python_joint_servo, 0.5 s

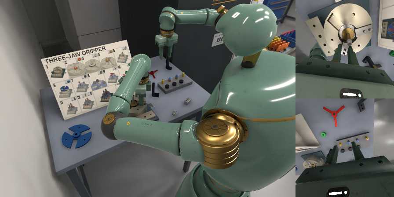R joints 119 48 -98 97 -115 115 39, 520 -259 173, 0 0 -100, -48 -88 0, 43. L joints 85 16 -72 98 127 -135 -19, 474 38 76, 0 1 -100, 55 -83 -1, 19. Torso joints 261. Base. Camera 77 567 685, 42 -62 -67, -83 -56 0
right.servo_j([2.077, 0.841, -1.716, 1.693, -2.014, 2.002, 0.684])
right.gripper.move(0.043)
left.servo_j([1.485, 0.286, -1.249, 1.716, 2.209, -2.352, -0.324])
left.gripper.move(0.019)
torso.move(0.261)
base.move(0.000, 0.000, 0.000)

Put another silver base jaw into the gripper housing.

left.gripper.move(0.032)
